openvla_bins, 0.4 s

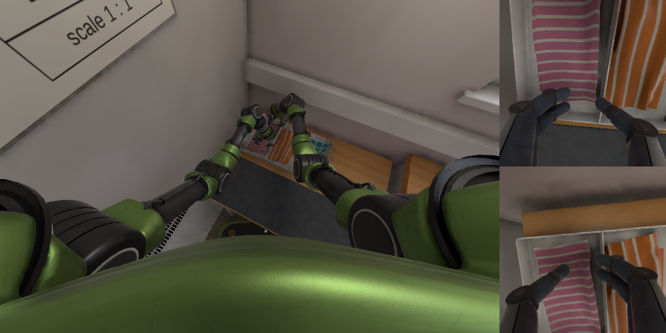R 159 -269 994, 8 22 97, 89 42 -17, 35, tips 0 -27 145, 12 25 146, -12 25 147. L 77 -128 933, 3 33 94, 89 42 -17, 34, tips 0 26 146, 12 -25 147, -12 -25 147. Base. Head -3 66. Camera 877, 0 -40 -91

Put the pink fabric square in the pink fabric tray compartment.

119 123 118 128 128 128 137 128 113 128 128 143 128 128 143 128 119 123 117 128 128 128 137 128 144 128 128 112 128 128 111 128 128 128 128 128 128
